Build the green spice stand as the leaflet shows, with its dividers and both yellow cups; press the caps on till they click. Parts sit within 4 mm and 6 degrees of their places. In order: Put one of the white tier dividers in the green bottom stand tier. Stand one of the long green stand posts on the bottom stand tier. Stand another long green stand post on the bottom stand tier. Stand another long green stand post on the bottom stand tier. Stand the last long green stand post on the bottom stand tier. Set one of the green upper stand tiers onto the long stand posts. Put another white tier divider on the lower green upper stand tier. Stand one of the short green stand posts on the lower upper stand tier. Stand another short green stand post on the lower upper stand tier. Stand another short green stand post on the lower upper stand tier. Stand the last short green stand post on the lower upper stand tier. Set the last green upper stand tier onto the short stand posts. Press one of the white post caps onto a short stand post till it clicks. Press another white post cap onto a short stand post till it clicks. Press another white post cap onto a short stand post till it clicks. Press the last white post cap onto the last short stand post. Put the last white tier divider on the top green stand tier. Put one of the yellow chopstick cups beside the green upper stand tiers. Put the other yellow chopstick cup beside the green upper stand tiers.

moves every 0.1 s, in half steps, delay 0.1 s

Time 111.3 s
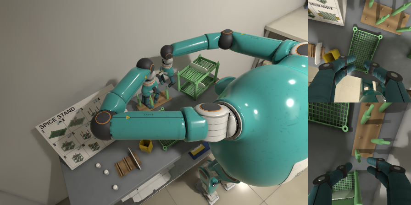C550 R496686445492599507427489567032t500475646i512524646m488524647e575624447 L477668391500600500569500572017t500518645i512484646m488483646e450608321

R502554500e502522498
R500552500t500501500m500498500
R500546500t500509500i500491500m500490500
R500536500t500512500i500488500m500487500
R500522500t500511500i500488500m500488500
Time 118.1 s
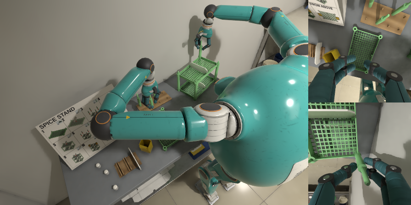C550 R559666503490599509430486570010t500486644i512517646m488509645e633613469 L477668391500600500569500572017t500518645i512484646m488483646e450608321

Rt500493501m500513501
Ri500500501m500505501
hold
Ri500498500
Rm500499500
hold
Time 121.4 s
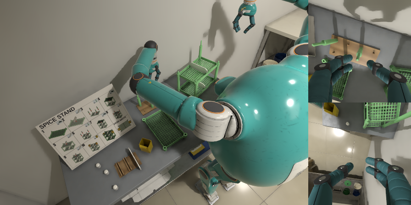C550 R613638494500600500429500570026t500478645i512521646m488521646e673598455 L475686449493599491568511573031t500525645i512476647m488476647e470624380

L498556496
L500552500t500496500i500504500m500504500
L498544500i500505500m500505500
L500532500t500496500i500505500
L500518500t500496500i500505500m500505500
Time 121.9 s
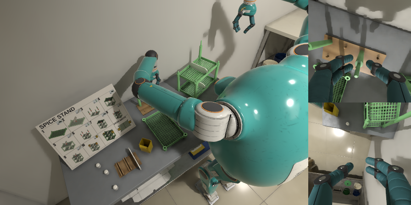C550 R613638494500600500429500570026t500478645i512521646m488521646e673598455 L474701448493599491568512573024t500521645i512480647m488480647e471632380

Lt500496500i500505500m500505500
Lt500496500i500505500m500505500
Lt500496500i500505500m500505500
Lt500496500i500505500m500505500
Lt500496500i500505500m500505500
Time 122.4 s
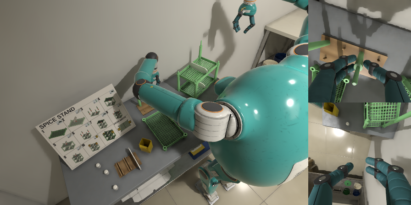C550 R613638494500600500429500570026t500478645i512521646m488521646e673598455 L474702449492599491568512573012t500516645i512487647m488486647e471632380

Lt500501500i500505500m500500499
Li500503500
Lt500488495i500508496m500510496
Lt500476489i500514493m500518493
Lt500477489i500514493m500518493
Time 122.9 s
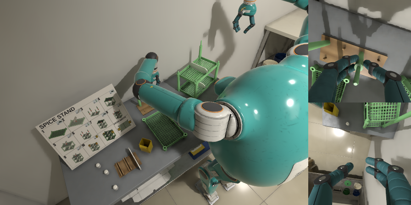C550 R613638494500600500429500570026t500478645i512521646m488521646e673598455 L474702449492599491568511573009t500516645i512491647m488487646e471632380

Lm500518492
L500498500m500519492
L500486500
L500470500
L506454501
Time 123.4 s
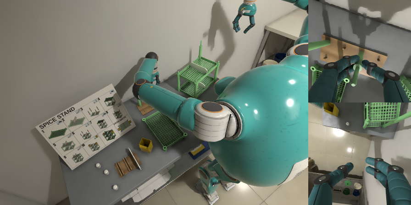C550 R613638494500600500429500570026t500478645i512521646m488521646e673598455 L474700449492599491568511573006t500513645i512492646m488488646e471630380

L516442504
L535430509
L555422511
L568420514
L572424515498502500500
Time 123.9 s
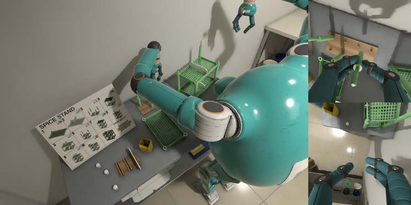C550 R613638494500600500429500570026t500478645i512521646m488521646e673598455 L481684450492599492567511573006t500513645i512492646m488488646e471623382

L574424515
L572424517500502500500
L572426519
L574430523500502498500
L575446531500504498500e558452537
